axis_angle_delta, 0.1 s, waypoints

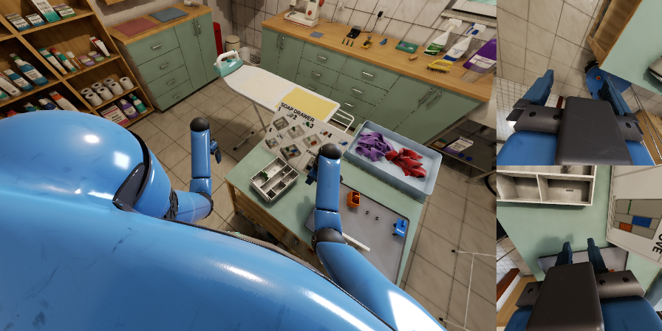R 556 -79 124, 0 1 -100, 99 -15 0, 32. L 439 429 137, 0 0 -100, 0 -100 0, 94. Base. Camera 91 31 861, 46 23 -86, 45 -89 0

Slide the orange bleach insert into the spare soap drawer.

right position: 0.4 -2.5 0.0; rotation: -0.23 0.12 -0.97 1.0
left position: 0.0 0.0 0.0
base: 0.0 0.0 0.1
